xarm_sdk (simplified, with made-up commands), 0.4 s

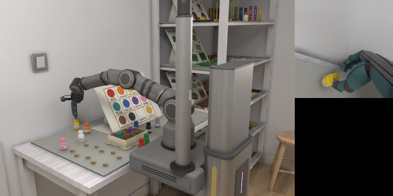R 704 45 89, 0 0 -100, 87 -50 0, 34, tips 13 16 104, 18 63 105, 4 63 105. Base. Camera -536 922 559, 62 -75 -25, -77 -63 -2
arm.set_servo_cartesian([704.2, 44.6, 89.5, 180.0, 0.0, 59.9])
arm.set_gripper_position(362)
arm.move_thumb(12.8, 15.8, 104.4)
arm.move_index(18.1, 62.8, 105.2)
arm.move_middle(3.8, 62.7, 105.2)
base.move(0.0, 0.0, 0.0)

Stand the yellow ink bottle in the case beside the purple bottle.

arm.set_servo_cartesian([703.9, 44.9, 68.0, 180.0, 0.0, 59.9])
arm.set_gripper_position(260)
arm.move_thumb(12.8, 20.7, 104.4)
arm.move_index(18.1, 57.3, 105.3)
arm.move_middle(3.8, 56.9, 105.4)
base.move(0.1, 0.2, 0.0)
